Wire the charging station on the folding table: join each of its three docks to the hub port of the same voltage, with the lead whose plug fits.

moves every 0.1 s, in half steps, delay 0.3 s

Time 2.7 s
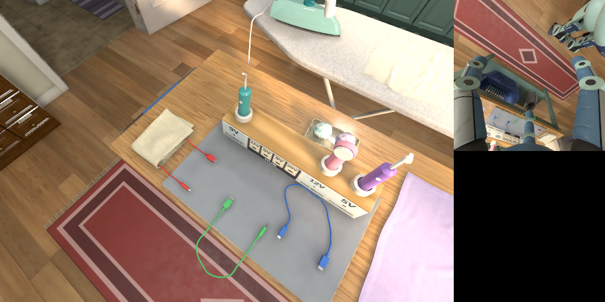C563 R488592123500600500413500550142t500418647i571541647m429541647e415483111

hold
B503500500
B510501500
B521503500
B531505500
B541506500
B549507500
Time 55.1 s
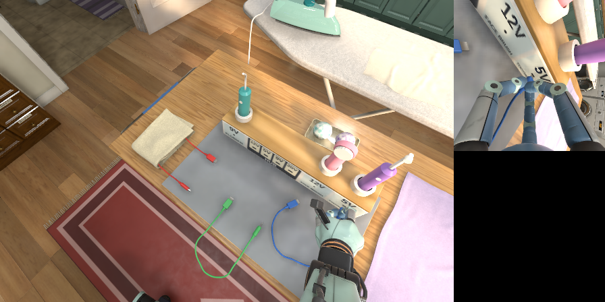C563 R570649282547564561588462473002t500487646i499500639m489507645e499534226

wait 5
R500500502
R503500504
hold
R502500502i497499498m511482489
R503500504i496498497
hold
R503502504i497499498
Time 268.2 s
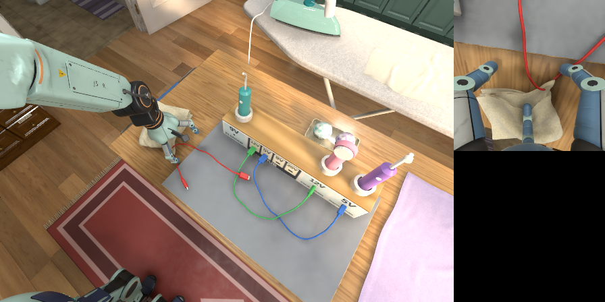C563 R456659342521597511415524453110t500434647i553534647m445525645e426530285

R500516500i527507488m475515487
Ri522506490m498505497
Ri518504492m507502503
Ri516503494m512498506
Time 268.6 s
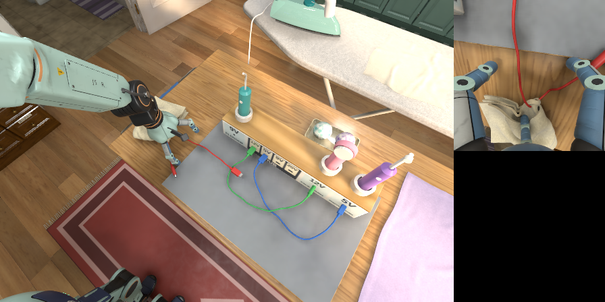C563 R456660343522597510415525454142t500434647i568536645m410539635e425531286

R502508490498498498500i514502495m517497508
Ri511501496m523496509
R504508489i509501497m527495510
Ri507501497m529494509
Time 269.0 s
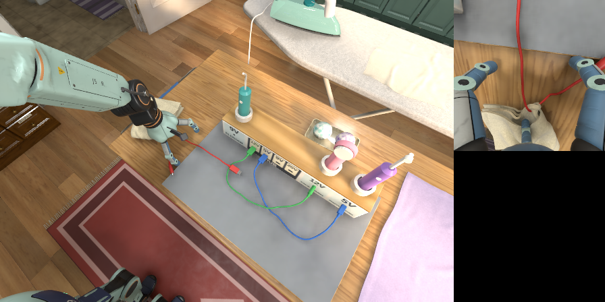C563 R456660343523597511415525454142t500434647i569536644m413541636e425530286

Ri505500498m530494508
Ri503499499m531494507
Ri501499499m531494506
Ri499498500m529494505
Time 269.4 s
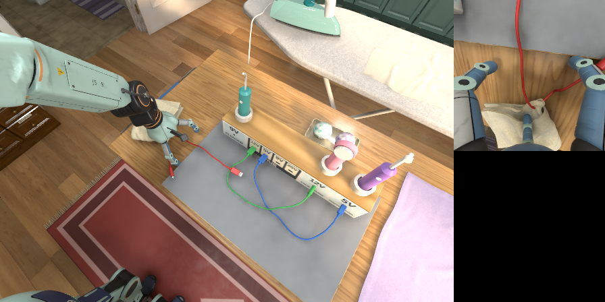C563 R456659343522597512414525455134t500434647i568536645m427538642e425530285

Ri498498500m528495503
Ri496498501
Ri495498501m523497502
Ri493499502
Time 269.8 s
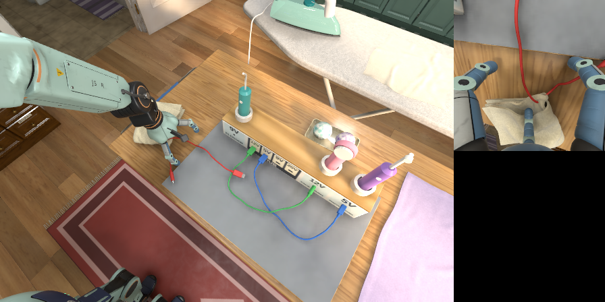C563 R456659343521597513414525455124t500434647i567535644m440533646e426529285

Ri494499502m517499502
Ri495499501m515500502
Rm514501502
Rm513501502
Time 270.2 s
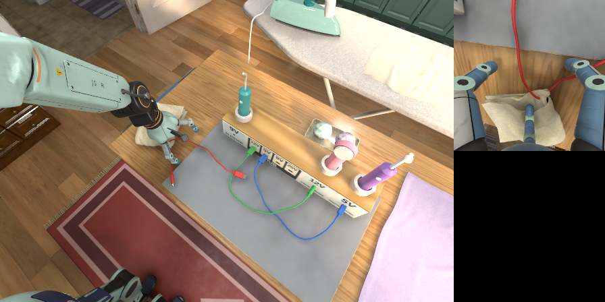C563 R456659343521597513415525454114t500434647i561533646m448530647e426529285

Rm512502502
Rm511502502
Rm510502502
Rm509503502
Rm508503502
hold
Rm507504501
Rm506504501
Rm505505501
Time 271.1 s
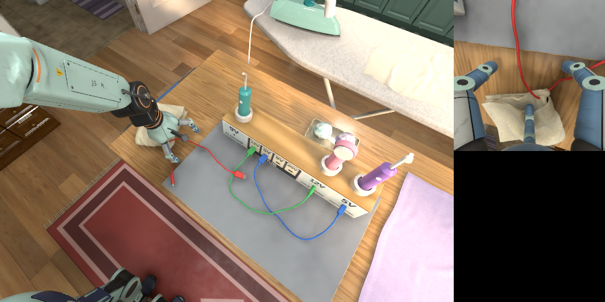C563 R456659342521597513415525454113t500434647i557532646m446531647e426529284

hold
Rm504505501
Rm503505501
Rm503506501
R502516498491500493500m502506501
R500510500484500490500
R498502502476498486500m501506501
R495498505471498482500m501506501
R494496503473500482500
R492502501482508487500m500507500
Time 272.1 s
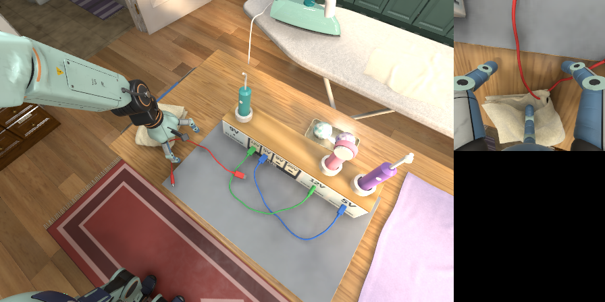C563 R456658343523597508415524453114t500434647i557532646m445532647e424530286

R490508500491514493500m499507500
R488510498493518497500m498507499
R488510498495518497500m496507499
R488508500495518497500m493508498
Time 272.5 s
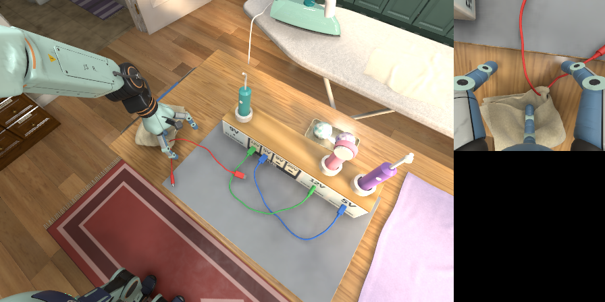C563 R455656343530595495415524453113t500434647i557532646m447532648e421534288

R488508500495518497500m491508498
R486508500498518498500m489508498
R486508500498518498500m488507498
R484508502498518498500m487507498
